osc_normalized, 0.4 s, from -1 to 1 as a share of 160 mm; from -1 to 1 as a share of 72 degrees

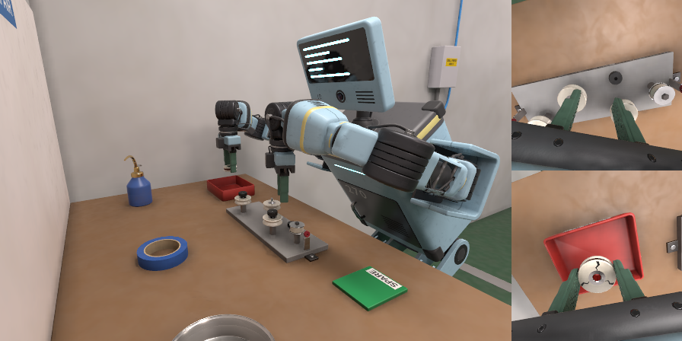R 484 -311 947, 0 1 -100, -1 100 1, 48. L 463 44 949, 0 0 -100, 37 93 0, 47. Base. Camera 843 721 1223, -39 -88 -26, -91 41 -3

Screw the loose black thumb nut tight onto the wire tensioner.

[0.000, 0.000, 0.000, 0.000, 0.000, 0.000, 0.21, -0.017, 0.111, -0.040, 0.002, 0.000, 0.127, 0.29, 0.000, 0.000, 0.000]
